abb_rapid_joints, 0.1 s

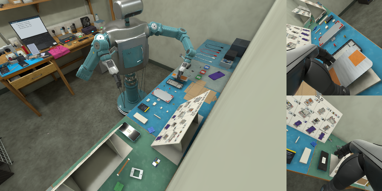R joints 65 45 -20 121 55 -115 39, 488 -288 300, 0 0 -100, 100 0 0, 96, tips 15 -12 123, 21 106 124, 4 106 125. L joints 50 71 -55 100 101 -54 -48, 456 324 56, 0 0 -100, -45 89 0, 71, tips 16 -5 125, 21 -91 125, 4 -90 125. Torso joints 281. Base. Camera 1135 -442 846, -60 32 -73, 49 87 -2
T_ROB_R: MoveAbsJ [65.5,45.0,-19.7,120.7,54.8,-115.0,38.6], vmax, fine, tool0;
T_ROB_R: g_MoveTo 96.0;
T_ROB_R: Set_thumb [15.0,-11.9,123.1];
T_ROB_R: Set_index [21.2,105.6,124.3];
T_ROB_R: Set_middle [4.0,106.1,125.3];
T_ROB_L: MoveAbsJ [50.3,71.3,-55.1,100.5,101.0,-53.9,-48.3], vmax, fine, tool0;
T_ROB_L: g_MoveTo 70.6;
T_ROB_L: Set_thumb [15.6,-4.8,124.7];
T_ROB_L: Set_index [21.0,-90.5,125.3];
T_ROB_L: Set_middle [4.1,-90.4,125.3];
Set_torso [280.6];
Set_base [0.0,0.0,0.0];

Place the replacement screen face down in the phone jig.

T_ROB_R: MoveAbsJ [65.4,45.1,-19.7,120.7,54.9,-115.0,38.6], vmax, fine, tool0;
T_ROB_L: MoveAbsJ [53.3,64.6,-56.4,102.1,93.3,-55.0,-39.8], vmax, fine, tool0;
T_ROB_L: g_MoveTo 55.5;
T_ROB_L: Set_thumb [15.9,-8.0,125.0];
T_ROB_L: Set_index [21.0,-89.4,125.4];
T_ROB_L: Set_middle [4.2,-89.0,125.3];
